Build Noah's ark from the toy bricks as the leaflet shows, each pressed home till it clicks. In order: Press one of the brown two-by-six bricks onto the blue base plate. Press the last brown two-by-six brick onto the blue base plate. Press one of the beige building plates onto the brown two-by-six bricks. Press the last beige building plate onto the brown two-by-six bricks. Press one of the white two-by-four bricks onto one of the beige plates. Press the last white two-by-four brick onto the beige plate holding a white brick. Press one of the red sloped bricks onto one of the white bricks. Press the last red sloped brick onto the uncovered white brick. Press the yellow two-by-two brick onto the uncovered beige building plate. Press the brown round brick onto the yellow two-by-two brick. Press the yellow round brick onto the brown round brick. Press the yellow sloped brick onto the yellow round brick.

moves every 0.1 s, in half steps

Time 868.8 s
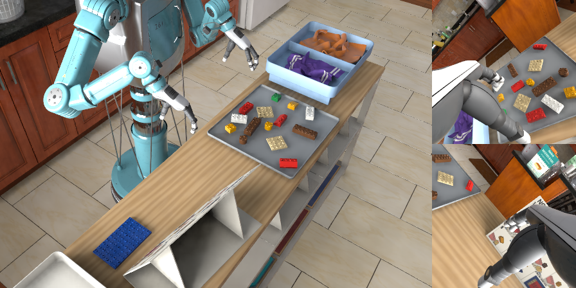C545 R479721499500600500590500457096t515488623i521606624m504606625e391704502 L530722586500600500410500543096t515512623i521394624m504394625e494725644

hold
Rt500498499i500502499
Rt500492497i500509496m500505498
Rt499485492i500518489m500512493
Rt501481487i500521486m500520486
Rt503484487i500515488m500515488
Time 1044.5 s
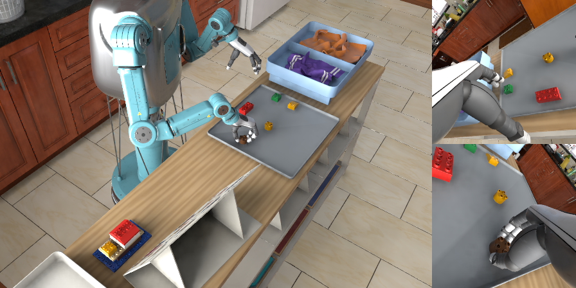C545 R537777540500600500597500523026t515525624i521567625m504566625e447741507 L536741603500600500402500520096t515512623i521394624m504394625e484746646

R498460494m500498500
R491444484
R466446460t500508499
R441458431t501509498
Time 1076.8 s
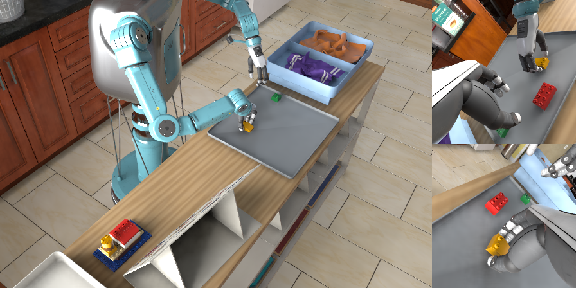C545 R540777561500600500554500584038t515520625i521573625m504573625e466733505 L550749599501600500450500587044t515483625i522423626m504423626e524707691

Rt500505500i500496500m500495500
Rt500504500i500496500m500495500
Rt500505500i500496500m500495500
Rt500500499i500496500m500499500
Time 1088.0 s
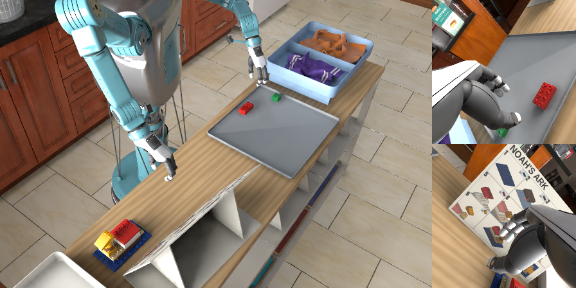C545 R468737461500600500580500440045t515517624i521577625m504577625e422625492 L550750599501600500450500587044t515483625i522423626m504423626e524707691

done
